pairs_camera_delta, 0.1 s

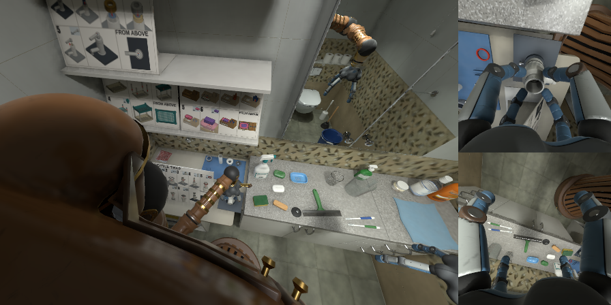R 617 416 494, 0 59 81, -84 -44 32, 195, tips 0 -110 179, 109 0 179, 0 109 179, -109 0 179. L 13 275 1014, 0 59 81, 67 60 -44, 54, tips 0 37 179, 37 1 178, 0 -37 179, -36 0 178. Base. Head 33 54. Camera 1123, 0 -59 -81

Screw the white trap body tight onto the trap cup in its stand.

R: position x=+0 y=+0 z=+0 rotation rx=+0.0 ry=+0.1 rz=+0.0 | L: position x=+0 y=+0 z=+0 rotation rx=+0.0 ry=+0.1 rz=+0.2 grip=-2 thumb thumb_x=+0 thumb_y=-1 thumb_z=+0 index index_x=-1 index_y=-1 index_z=+0 middle middle_x=+0 middle_y=+2 middle_z=+0 ring ring_x=+1 ring_y=+0 ring_z=+0 | base forward=+0 left=+0 turn_left=+0.0
